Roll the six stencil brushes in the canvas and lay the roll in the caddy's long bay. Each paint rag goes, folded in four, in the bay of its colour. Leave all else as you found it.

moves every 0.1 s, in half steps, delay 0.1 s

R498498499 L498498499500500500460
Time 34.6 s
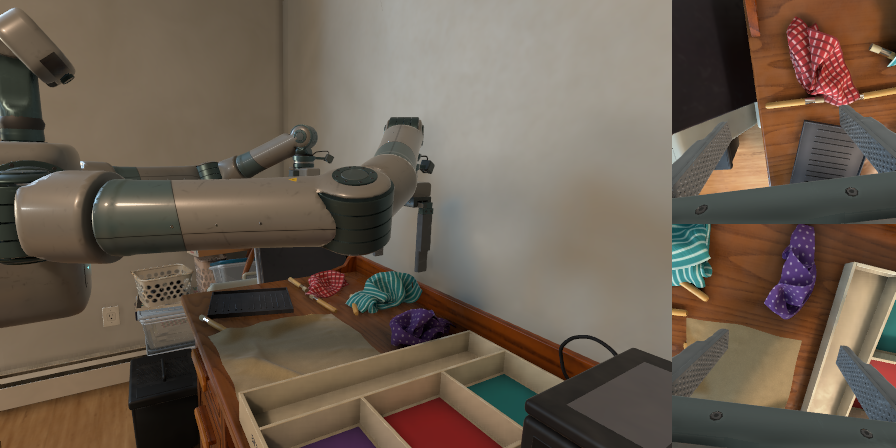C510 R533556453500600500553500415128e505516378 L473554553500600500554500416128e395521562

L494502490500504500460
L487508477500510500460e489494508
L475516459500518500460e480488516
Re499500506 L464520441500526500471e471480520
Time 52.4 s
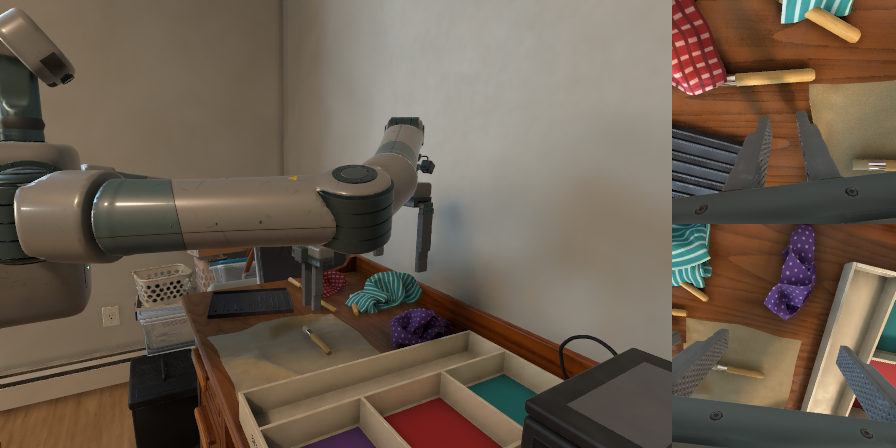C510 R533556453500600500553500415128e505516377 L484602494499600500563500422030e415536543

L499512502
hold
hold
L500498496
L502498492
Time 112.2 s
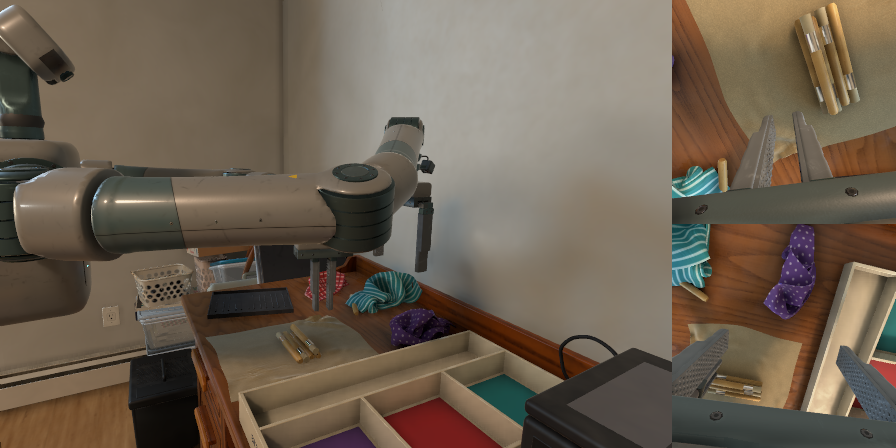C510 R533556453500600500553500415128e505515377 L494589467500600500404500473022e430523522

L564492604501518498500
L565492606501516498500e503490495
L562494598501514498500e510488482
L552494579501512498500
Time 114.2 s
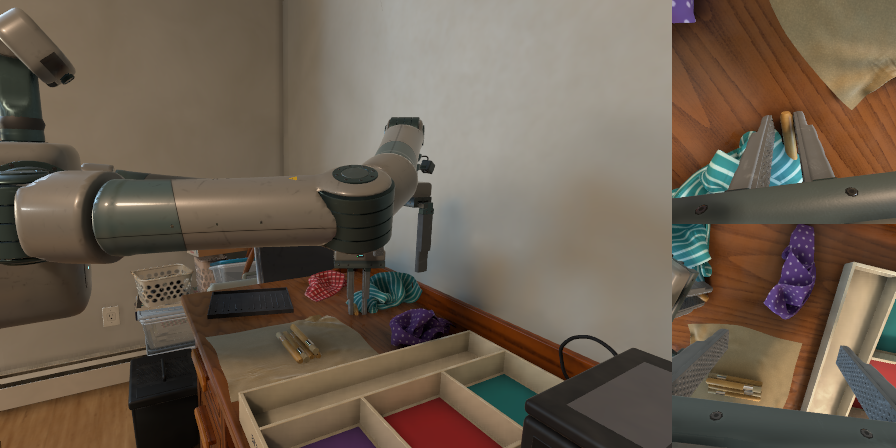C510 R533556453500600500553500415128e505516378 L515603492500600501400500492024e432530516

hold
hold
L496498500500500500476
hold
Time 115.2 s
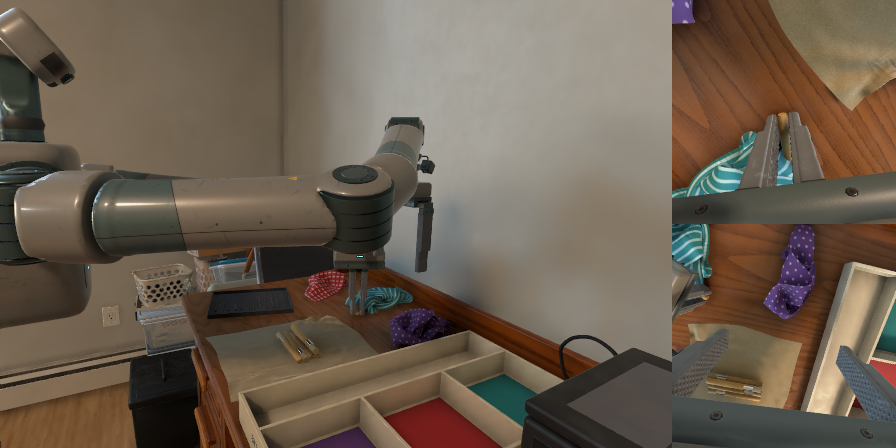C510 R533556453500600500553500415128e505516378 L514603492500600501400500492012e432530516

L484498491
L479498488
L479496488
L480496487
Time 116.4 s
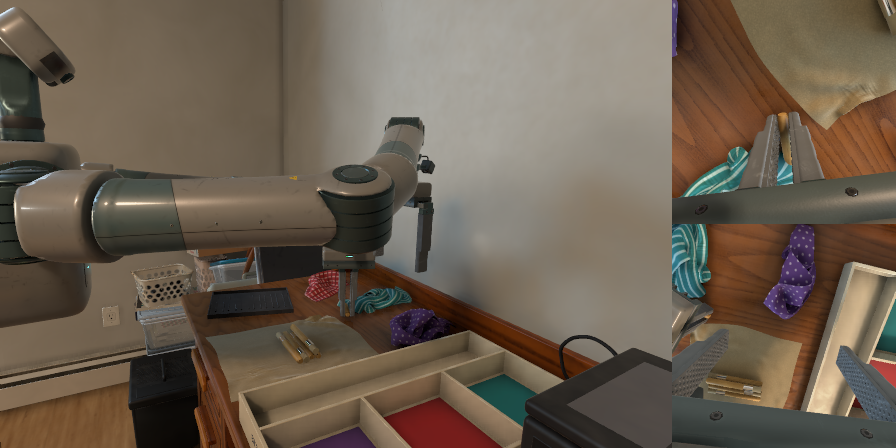C510 R533556453500600500553500415128e505516377 L508601486500600501400500492012e430528521

hold
hold
L497496489498500499500
L497494476496500498500
L500494459496500500500
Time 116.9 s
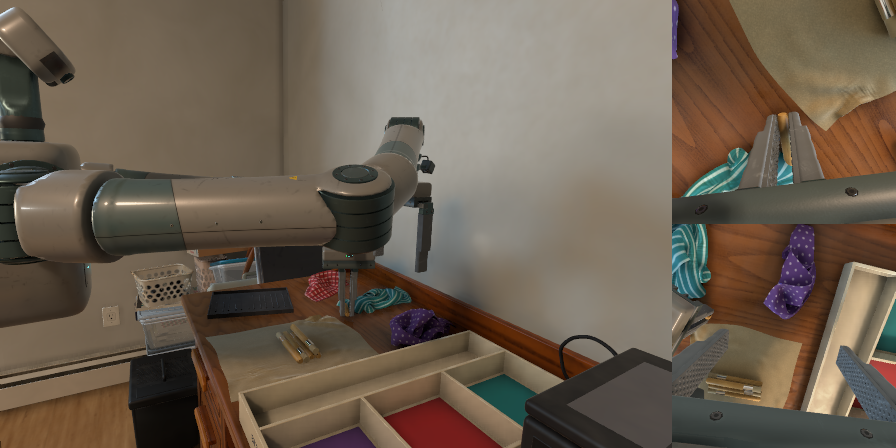C510 R533556453500600500553500415128e505516377 L508601484500600500400500492012e430528521

L500492450496500500500
L499492444494500499500
L500490443494498499500
L500490443494496499500
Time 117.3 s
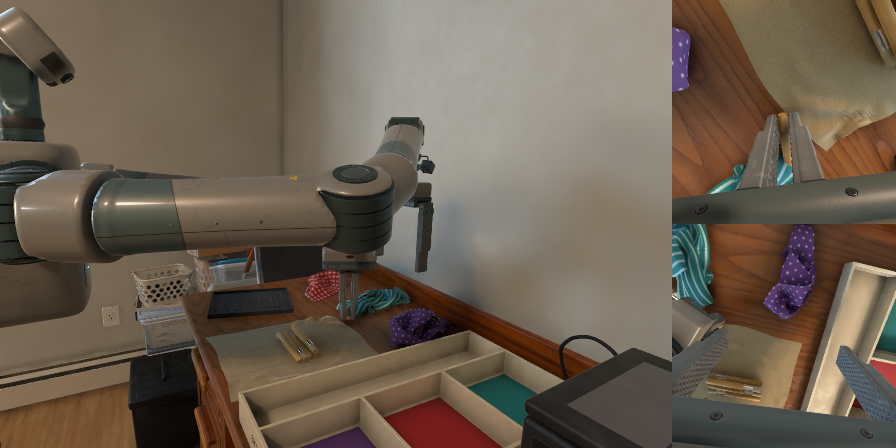C510 R533556453500600500553500415128e505516377 L508600475501600497400500492012e432529517

L501490444494496499500
L500488441496496500500
L500484441498500499500e518488460
L502482446
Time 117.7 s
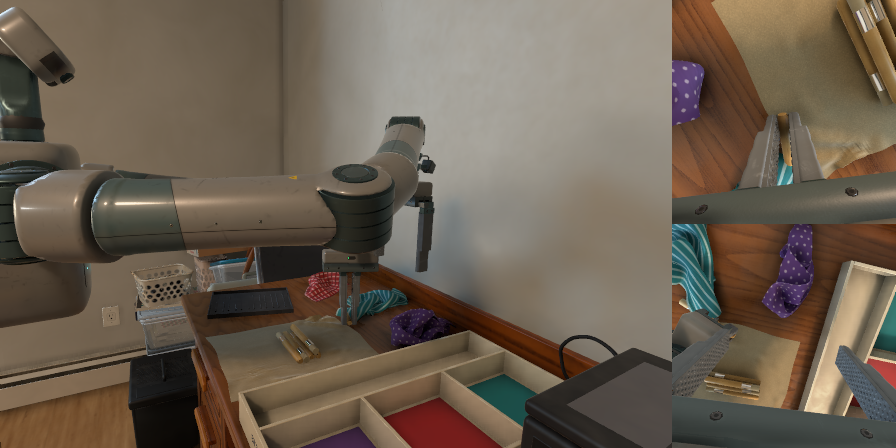C510 R534556452500600499554499416126e505515377 L508599467500599490401499487012e433531514

L502484455511506497500
L500486466
hold
hold
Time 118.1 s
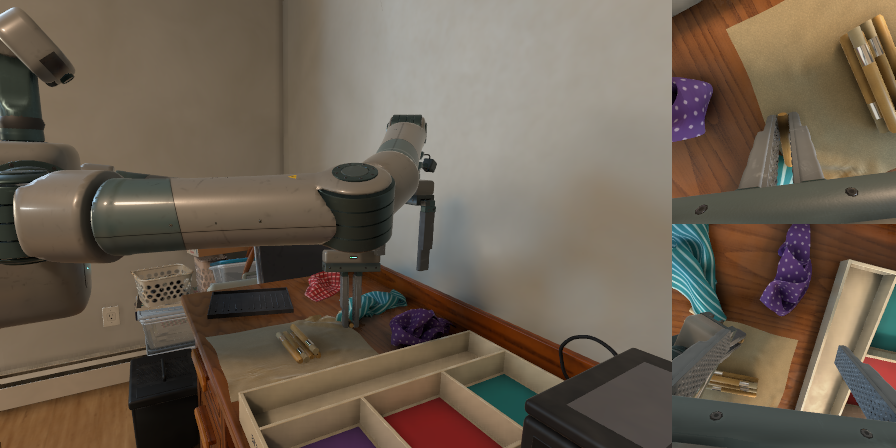C510 R534555451500600499554499416124e505515377 L509598461501598482402497481012e433531513

hold
R501506503e499496493
R508506486e500484479
R519504460e498470458
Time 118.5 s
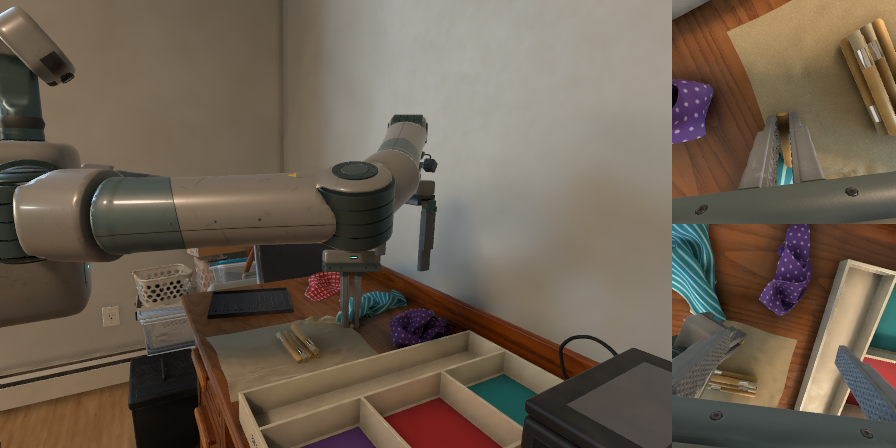C510 R534555450499600499555500416125e505514376 L509597460500598483402497482012e433531513

R530502441e497464448
R536498431e495468443
R537492424e493480442 L497492501506504497500
R533492423e495494447
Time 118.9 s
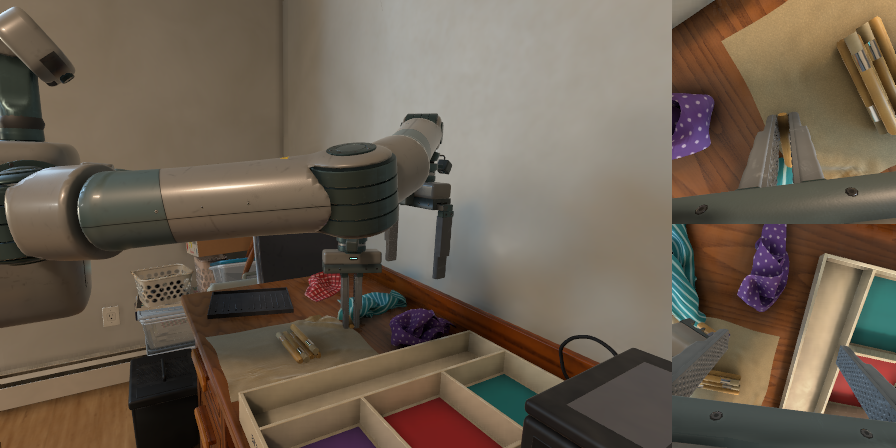C510 R541555438500600500554500416128e504507364 L509596458501600492401500488012e435528508

R534494421e494502449
R534492421e494502453
R532492422e494502458
R527490435e493498467
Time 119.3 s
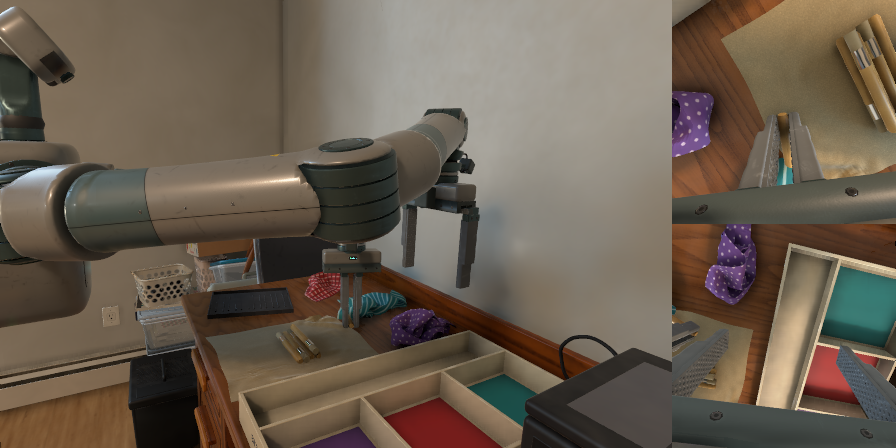C510 R548554423500600500553500416128e503507354 L509596459501600491401500488012e435528509

R520492452
R510494474 L497498501
hold
R498498499
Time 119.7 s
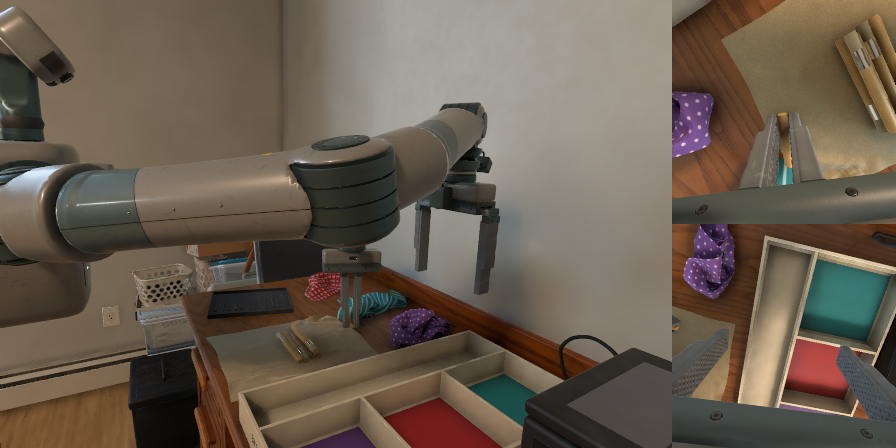C510 R551554417500600500553500415128e502507350 L509596459501600491401500487012e435528509

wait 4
R495496502
hold
hold
R496496500
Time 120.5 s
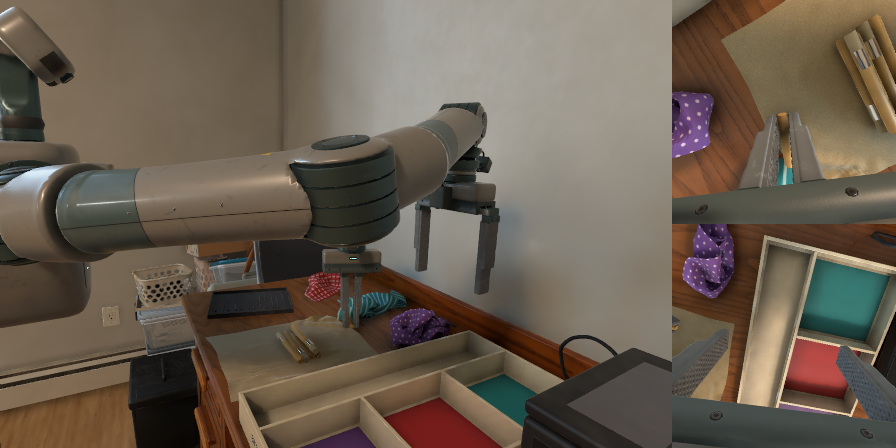C510 R550554417500600500553500415128e502507350 L509596459501600491401500488012e435528509

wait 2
L500492504494500499500
L501484510488500498500
L505478516479500497500
L507472520472500496500
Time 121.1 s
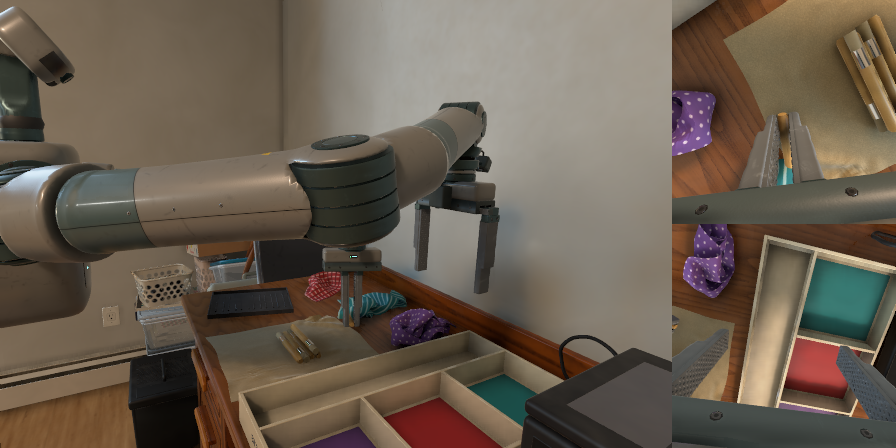C510 R550553417500600500553500415128e502507350 L510595459502599488401500488012e434528511

L507468524465500497500
L506464526460500494500
L505462528458498493500
L503464531458498493500
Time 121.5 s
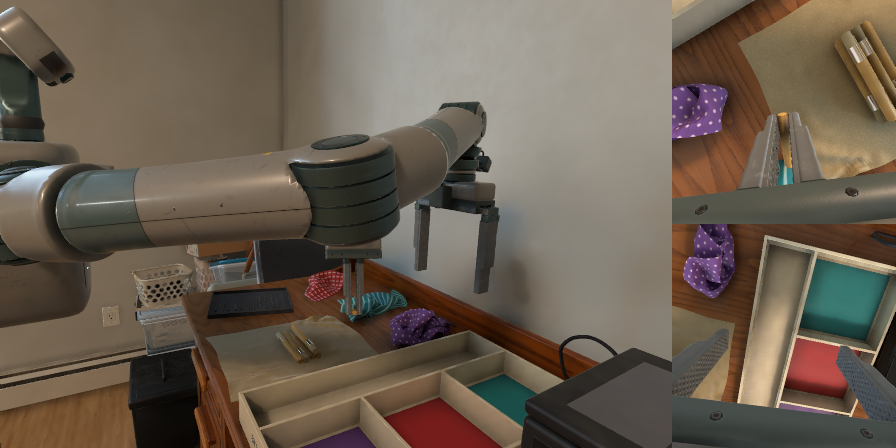C510 R550553417500600500553500415128e502507350 L512589464504594465401500488012e429533522

L503464536458498493500
L502468542458496493500
L500470546458496493500
L498472545460496494500
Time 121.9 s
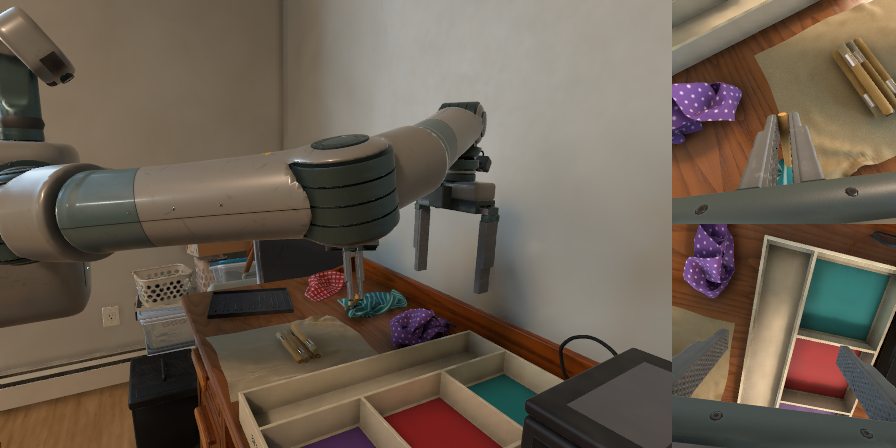C510 R550553417500600500553500415128e502507350 L513583471509581442401501486012e423539531

L498468540460496494500
L500464534460496494500
L499456522460496494500
L499446511464496494500e491514509
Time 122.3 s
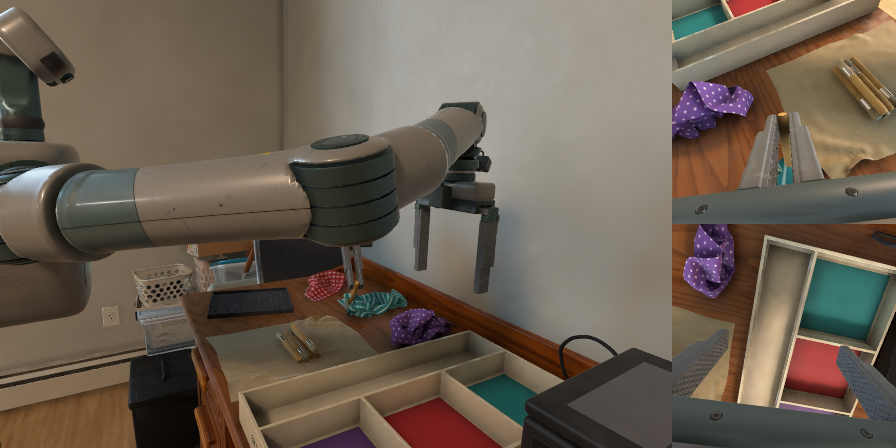C510 R550553417500600500553500415128e502507350 L513578477513566426401500483012e419544534

L500434496475496495500
L501424482486494497500
L500430475
L498446478496496498500
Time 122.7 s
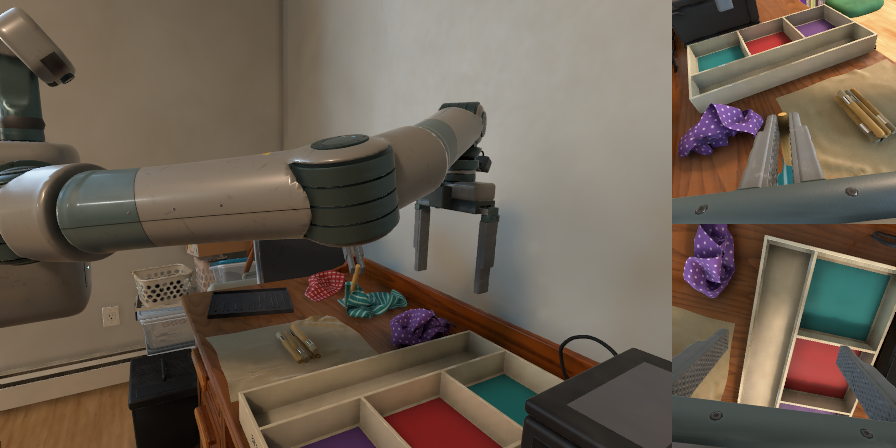C510 R550553417500600500553500415128e502507350 L513567477517552416402500480012e417545536

L498468487
hold
hold
hold
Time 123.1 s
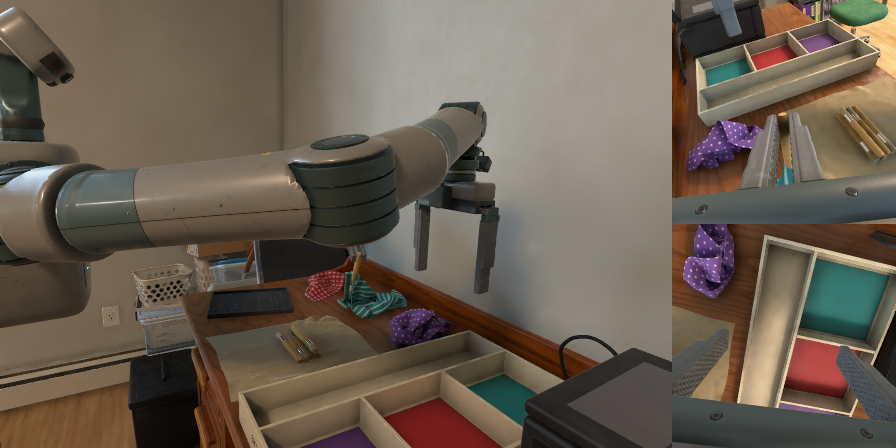C510 R550553417500600500553500415128e502507350 L514560475519550416402500479012e417544537

hold
R497498501500500500460
R496500507502506501460 L496498503498500499500
R495504518503512504460 L497496505
R495508529503520506460 L497496510496498500500
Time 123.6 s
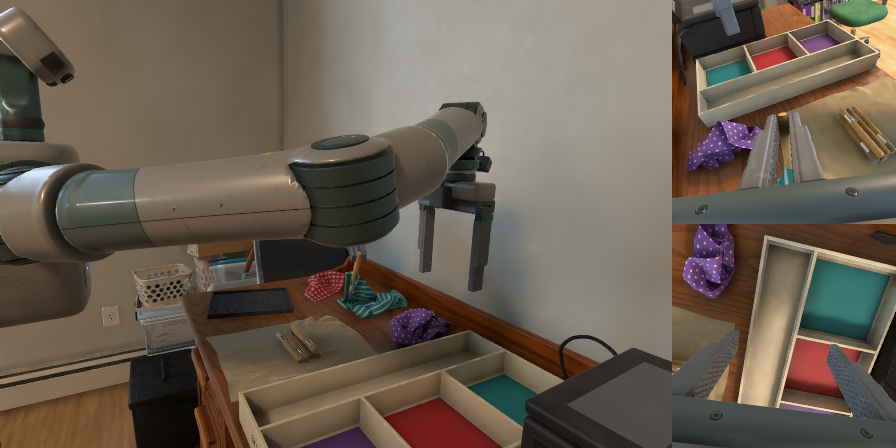C510 R550553417500600500553500415090e502507350 L514560474519550415402500479012e417544537

R495512538505528507460 L495496513494496499500
R495516547507534508479 L494496515492496498500
R492520552509538509500 L493494517492496498500
R488522555508540511500 L496494516490496497500
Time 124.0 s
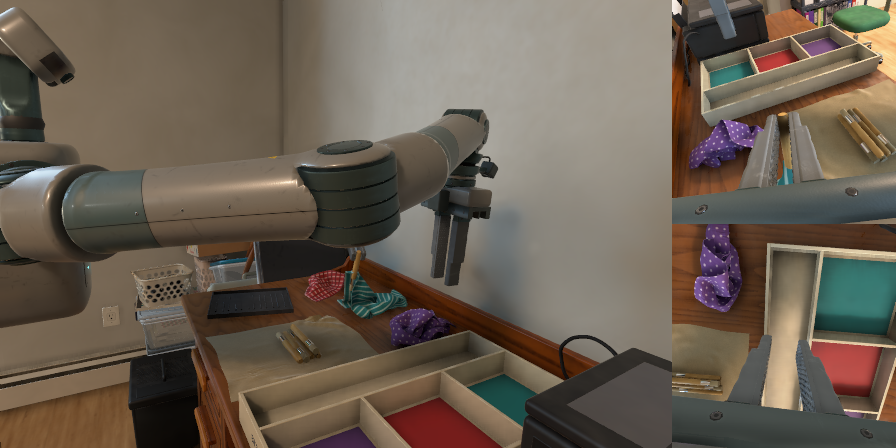C510 R550556425495600504535506407030e503509356 L513560477521546414403500477012e415546539

R486524554508540511500 L495494518490494497500
R485526556508540511500 L494496519490496497500
R484528555509540509500 L492494518492496498500
R481528556508540511500 L495494518493496496500
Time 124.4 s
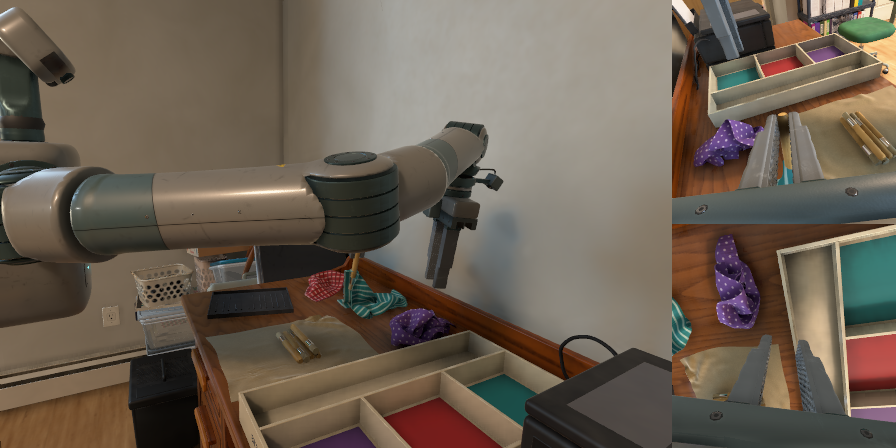C510 R548561433490599510513511401030e504511360 L513559480524542412403500474012e413549541

R475526557509540512500 L494494515493496496500
R473530558509540512500 L495496518490496497500
R471530557509540512500 L495496518490496497500
R469532556507538516500 L495494518490494497500
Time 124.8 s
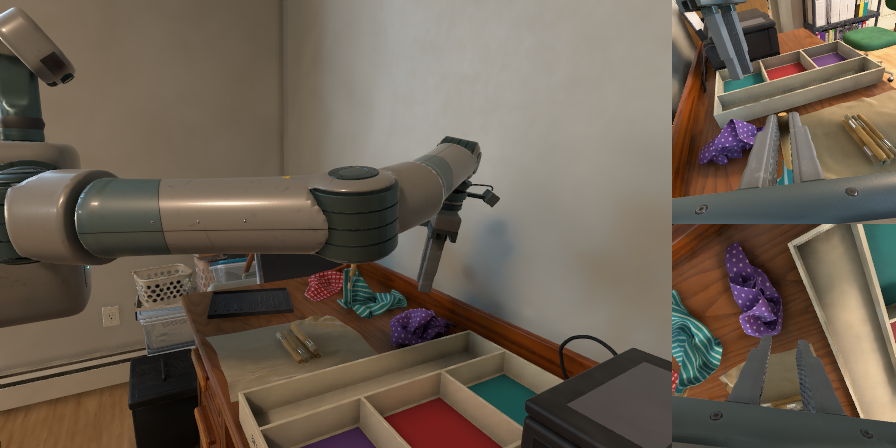C510 R544567445486597519483517403030e505517364 L513559483527536411404501471012e410552542

R467532557506536519500 L493492517492494498500e488510509
R463534559505536521500 L493494517492496498500e489508508
R462536561506536522500 L495494518490496497500e493508505
R462538561506536522500 L495494518490496497500
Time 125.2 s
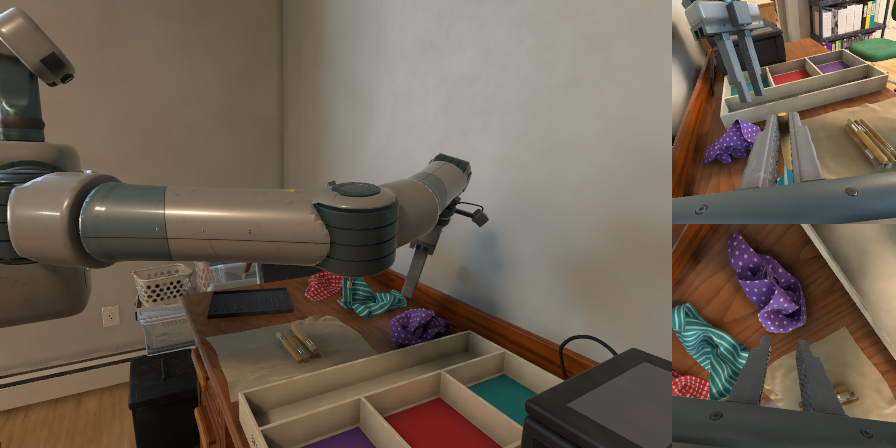C510 R538574456480594526458516411030e505522368 L512558487530531410405501468012e407554545

R461538563505534523500 L495494518493496496500
R458540564505534523500 L494494515493496496500
R457542565506536522500 L494494515490496497500
R455544566506536522500 L496496516490496497500
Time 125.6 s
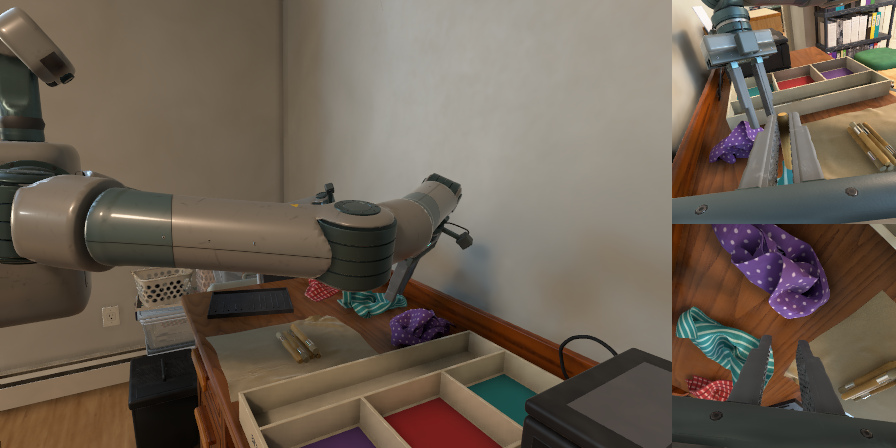C510 R532580466474590534440512421030e505527371 L512557489533526409406501466012e405556545

R454544568506536522500e496538523 L495496518490496497500
R458542564506532522500e496532523 L495494518493496496500
R462538557506528519500e494536519 L496494516494496499500
R469530544504522514500e495532518 L495496509494496499500
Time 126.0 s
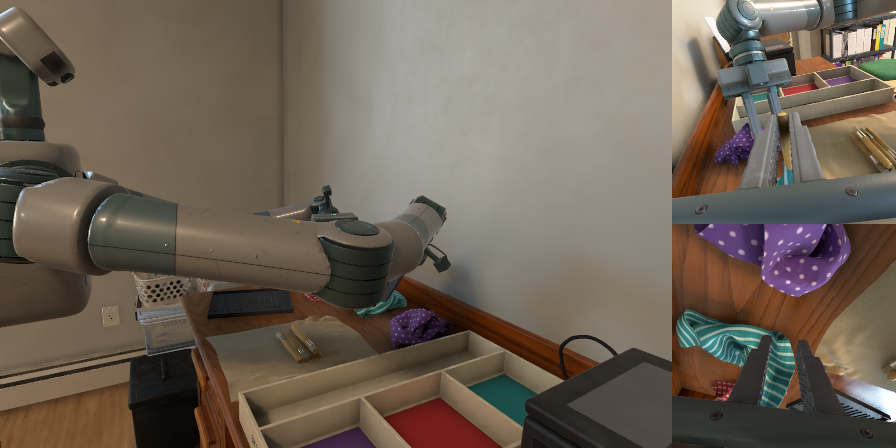C510 R525589478470585543423504437030e504534374 L511556493536520409407501464012e403559546

R476522532504516509500e497524514 L495496504
R486512517502510505500
L497496501
hold
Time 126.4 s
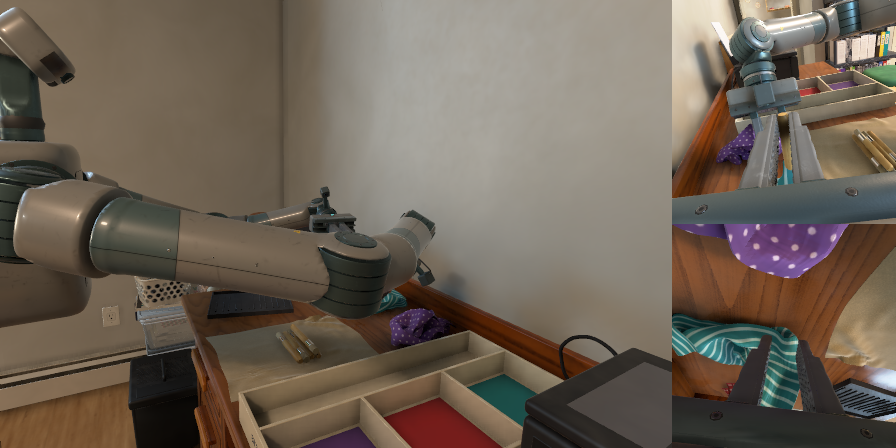C510 R520594485469582548416499446030e503538376 L511556494537518409408500462012e402560547

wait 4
R498498499
hold
hold
R495502504500500500510
R492508511
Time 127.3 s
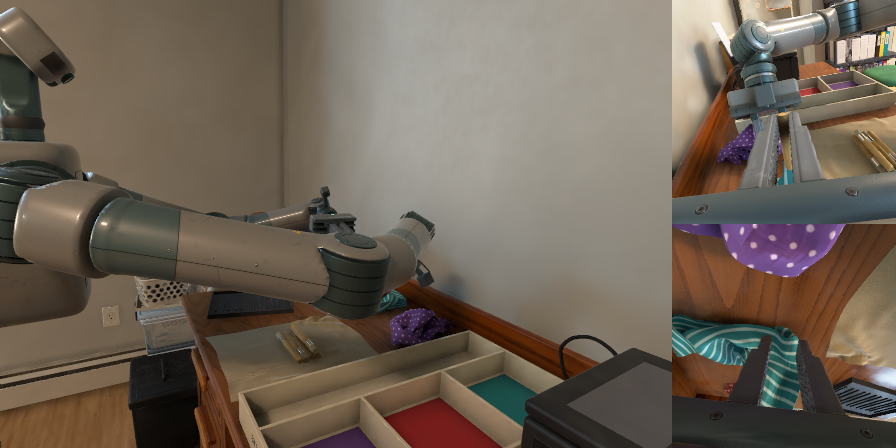C510 R520594485469582548415499447030e503538376 L511556494537518409408500462012e402560547

R489516519
R487520525
R483522527501500498500
R483522527
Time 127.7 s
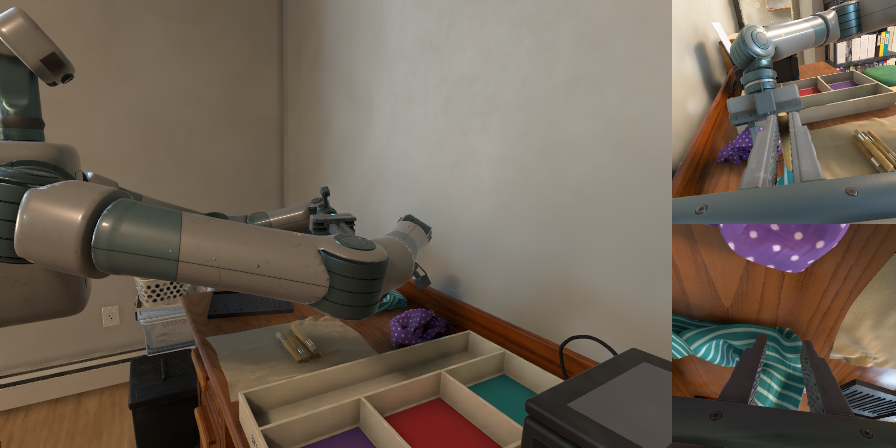C510 R519597489469582548415499447040e503540379 L511556494537518409408500462012e402560547

R485520524
R488514518
R492508510
hold
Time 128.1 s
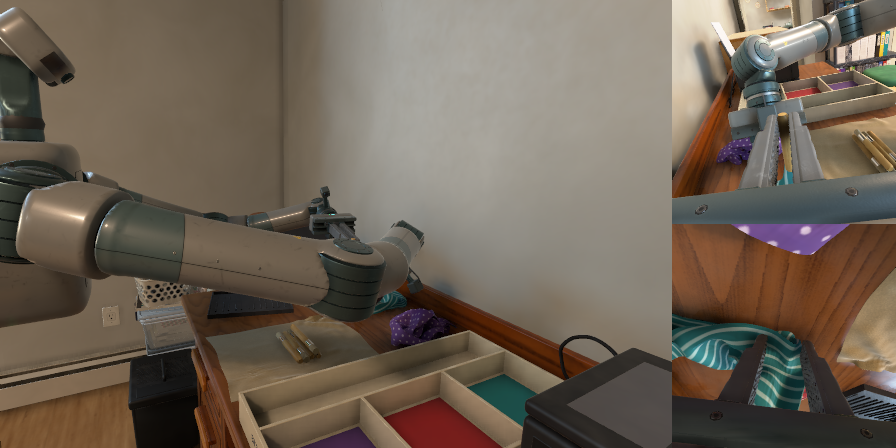C510 R516601493469582548416500447040e502542382 L511556494537518409407500462012e402560547

hold
hold
hold
R497498501500500500490
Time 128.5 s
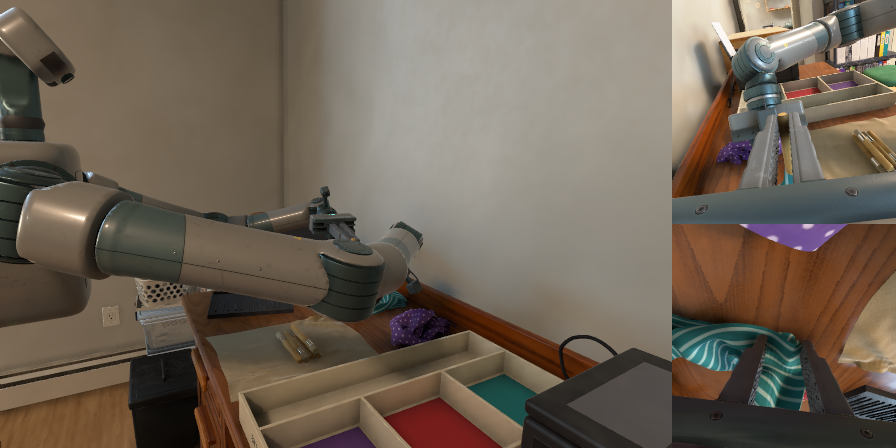C510 R516601493469582548415500447040e502542382 L511556494537518409408500462012e402560547

R497498501500500500490
R497498501500500500490
R498498499500500500490
R496498498500500500490
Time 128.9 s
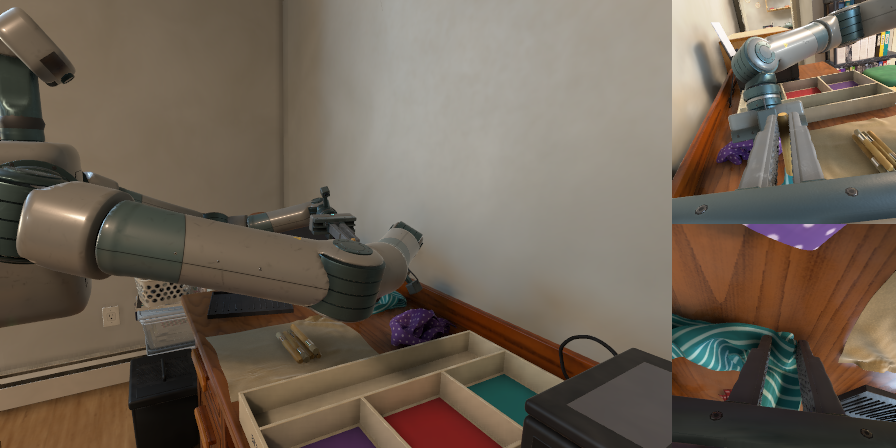C510 R516601493469582548415500447020e502542382 L511556494537518409408500462012e402560547

R496498498500500500490
R498498499500500500490
R498498499500500500494
R498498499500500500494
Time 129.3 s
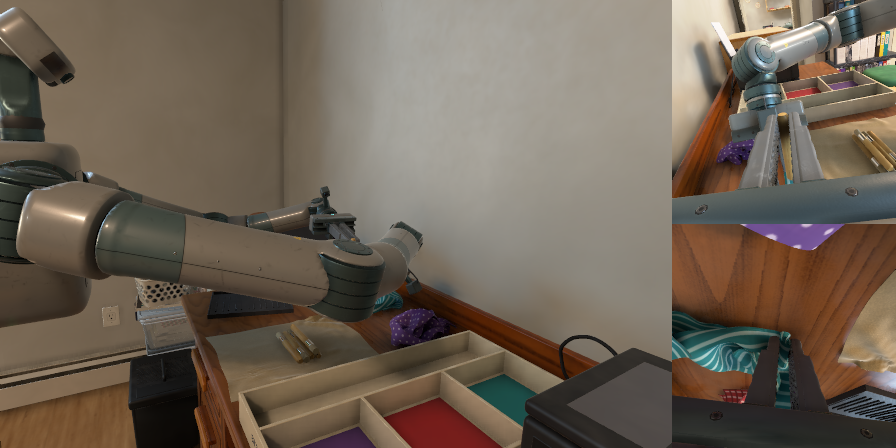C510 R516601493469582548415500447012e502542382 L511556494537518409408500462012e402560547

hold
hold
hold
R498500499500500500490
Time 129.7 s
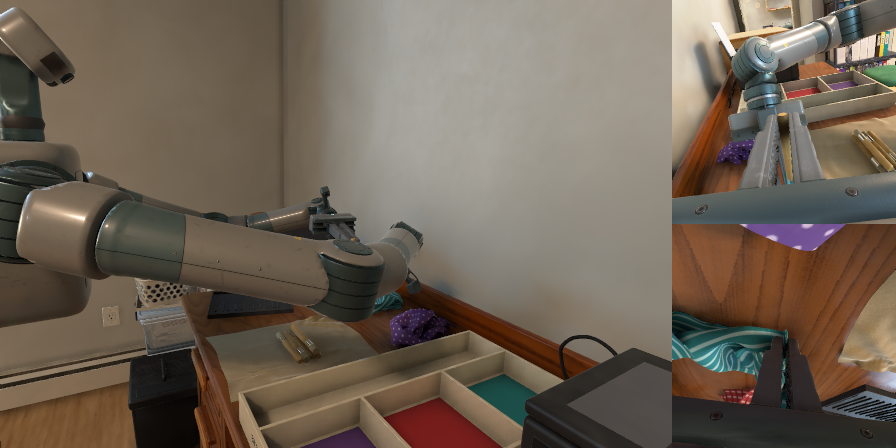C510 R516601493469582548415500447005e502542382 L511556494537518409408500462012e402560547

hold
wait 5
L498496499
L498492499
L498488499
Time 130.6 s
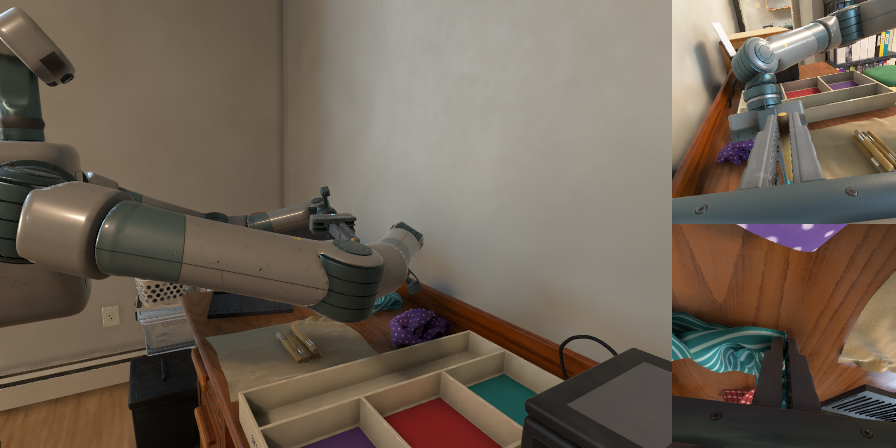C510 R516601493469582548415500447005e502542382 L511556494537518409408500462012e402560547

L497486501
L497484501
L497484501
L496486498
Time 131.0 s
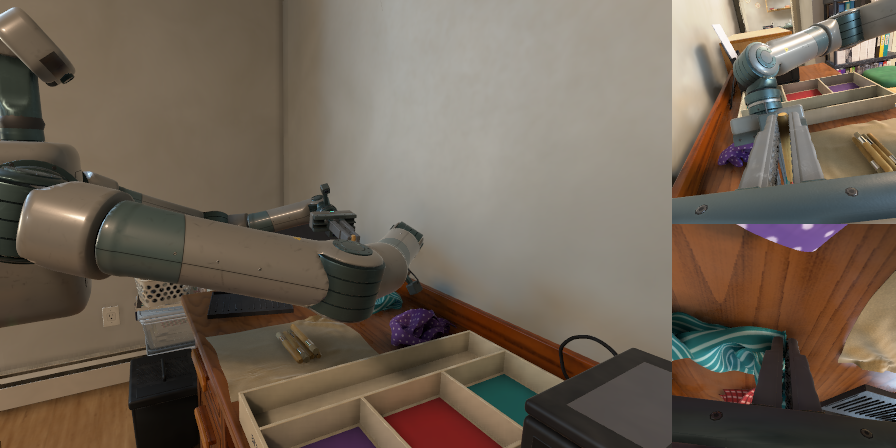C510 R516601493469582548415500447005e502542382 L511553494537518409408500462012e402559547

L498486499
L498486499
L497484501
L498484499
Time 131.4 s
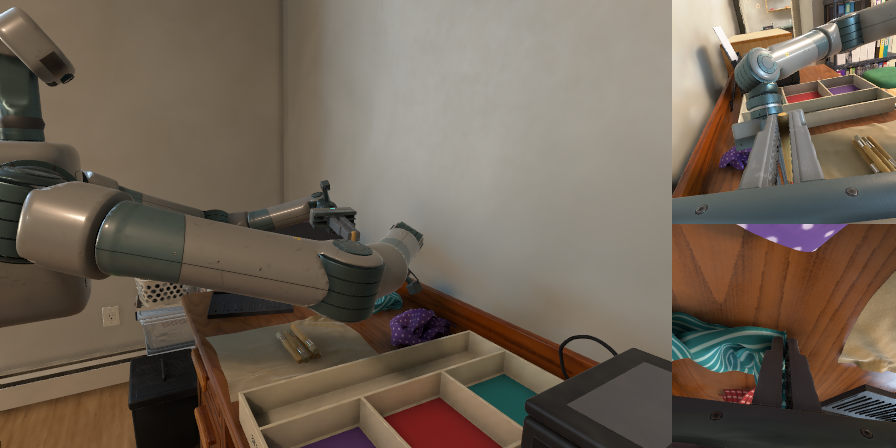C510 R516601493469582548415500447005e502542382 L511551494537518409407500462012e403558547

L497484501
L496484498
L496484498
L497484501
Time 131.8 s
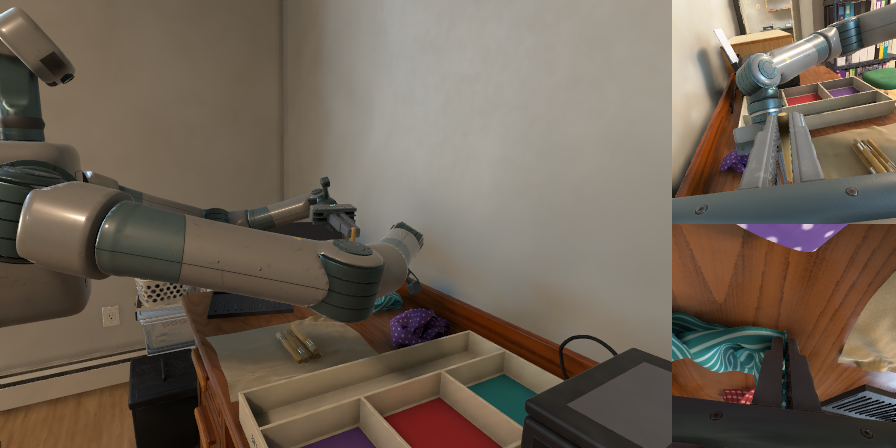C510 R516601493469582548415500447005e502542382 L511549494537518409408500462012e403557548

L497486501
L498486499
L496486498
L496486498
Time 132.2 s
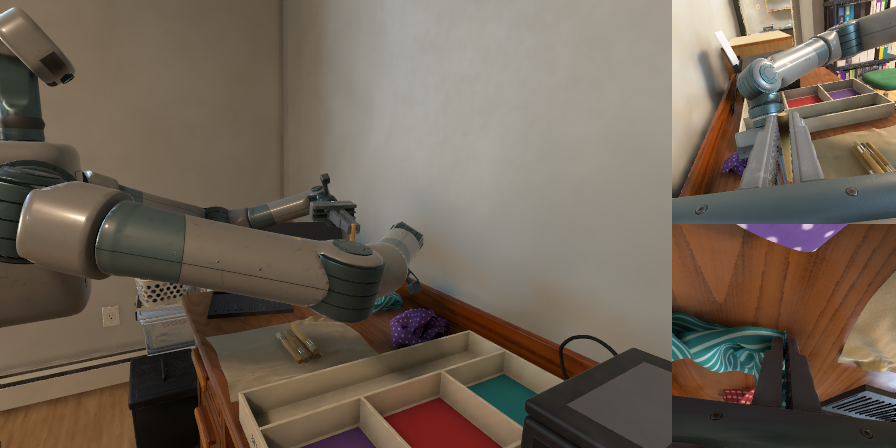C510 R516601493469582548415500447005e502542382 L511546494537518409408500462012e403556548

L498486499
L498488499
hold
hold
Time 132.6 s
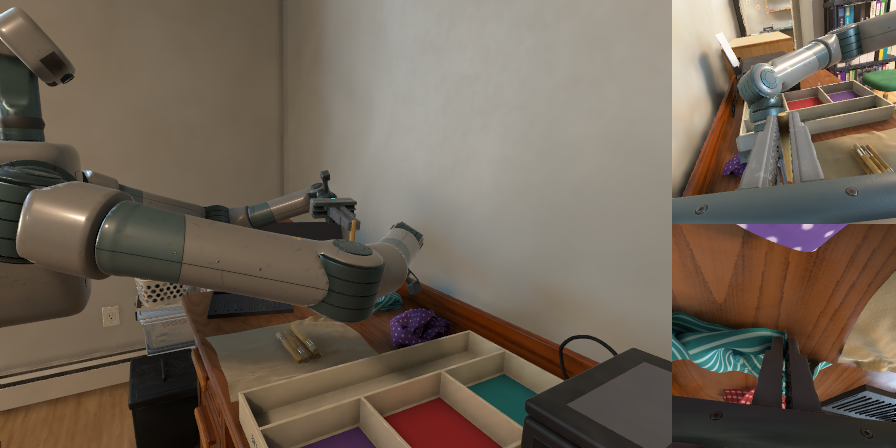C510 R516601493469582548415500447005e502542382 L511544494537518409408500462012e403555548

L497496501
hold
hold
hold
R511498506
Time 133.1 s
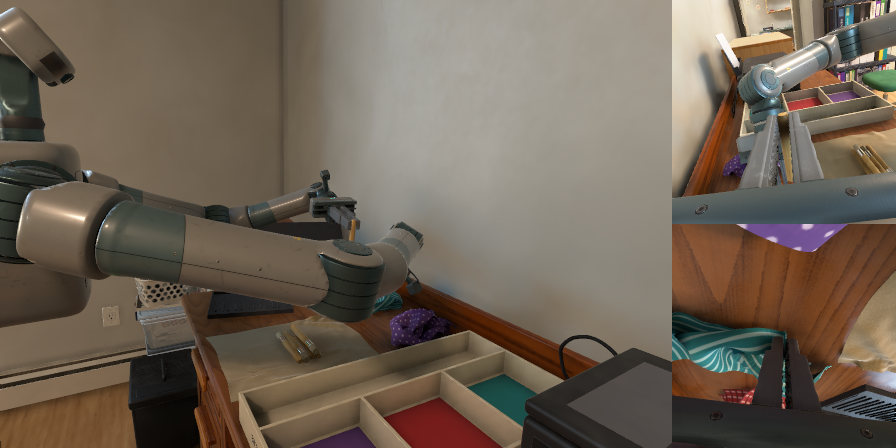C510 R516601493469582548415500447005e502542382 L511544494537518409408500462012e403555548

R523496513
R530494516
R530494516499500497500
R520494509 L496498498
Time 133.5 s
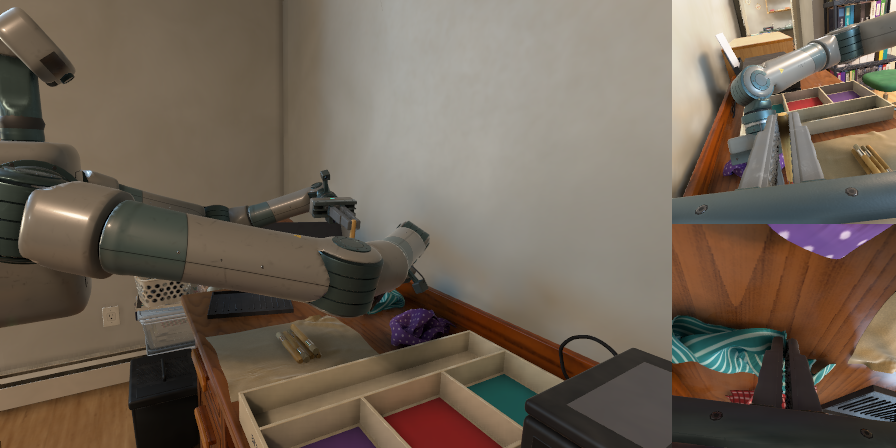C510 R521601495469582548416499446005e502541387 L511544495537518409408500462012e403555548

hold
hold
hold
hold
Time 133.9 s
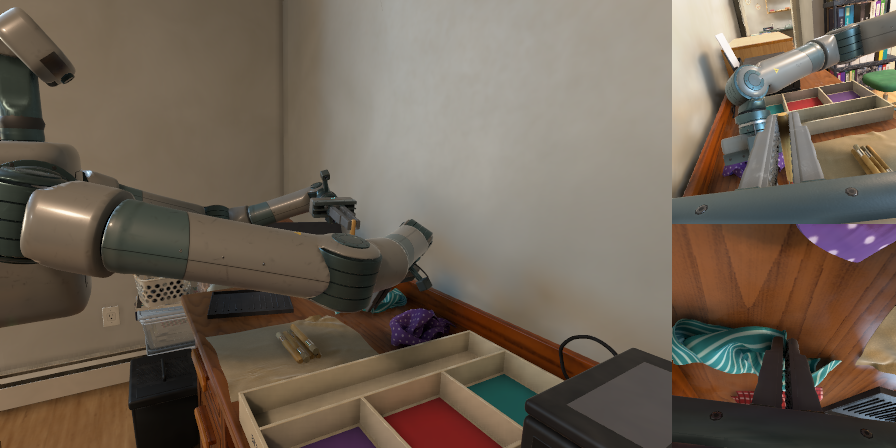C510 R522600496470582548415500447005e502541388 L511544494537518409408500462012e403555548

R500498500500500500526
hold
hold
hold
hold
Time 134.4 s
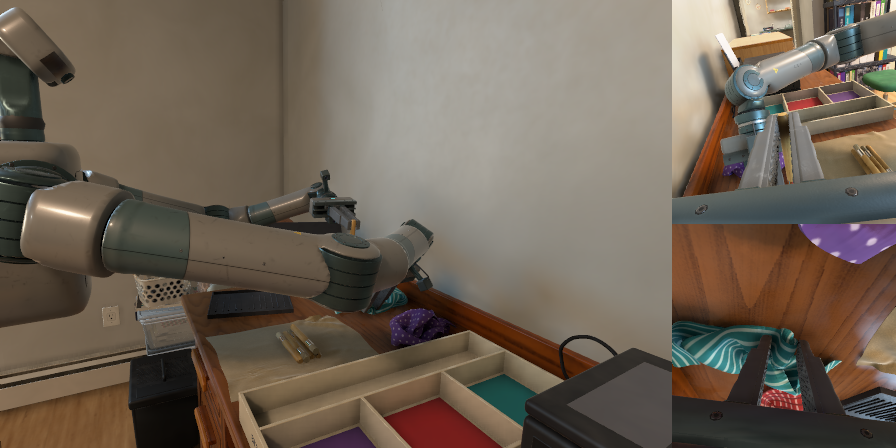C510 R523600496469582548415500447031e502541389 L511544494537518409408500462012e403555548

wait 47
R501484494 L489498499506500501500
R503470486498500499500 L479498497513498505500
R509448475 L464500494522498510500e476472532
R513436468496500498500 L455502491528496511500e471462541
R516434459495500497500 L449506486535496515500
